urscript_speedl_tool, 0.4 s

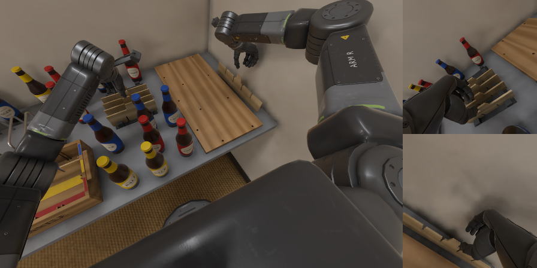R 189 441 647, 10 99 5, 86 -11 50, 24, tips 16 25 124, 21 64 125, 4 64 125, -12 65 122, -28 67 109. L -301 435 458, 0 100 0, 47 0 -88, 20, tips 15 -29 124, 21 -65 125, 4 -64 125, -12 -65 122, -28 -67 109. Base. Head -26 57. Camera 1406, 1 85 52, 100 -1 0

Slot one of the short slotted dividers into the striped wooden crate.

speedl(in_tool([0.000, 0.000, 0.054, 0.00, 0.00, 0.00]), a=5) # right
rq_move(228) # right
set_thumb([0.001, 0.012, -0.002]) # right
set_index([0.001, -0.002, -0.001]) # right
set_middle([-0.001, 0.000, -0.001]) # right
set_ring([0.000, 0.000, 0.000]) # right
set_little([0.000, 0.000, 0.000]) # right
speedl(in_tool([0.002, -0.001, 0.054, 0.00, 0.00, 0.00]), a=5) # left
rq_move(200) # left
set_thumb([0.000, 0.000, 0.000]) # left
set_index([0.000, 0.000, 0.000]) # left
set_middle([0.000, 0.000, 0.000]) # left
set_ring([0.000, 0.000, 0.000]) # left
set_little([0.000, 0.000, 0.000]) # left
set_base([0.000, 0.000, 0.000])
set_head([0.00, 0.00])
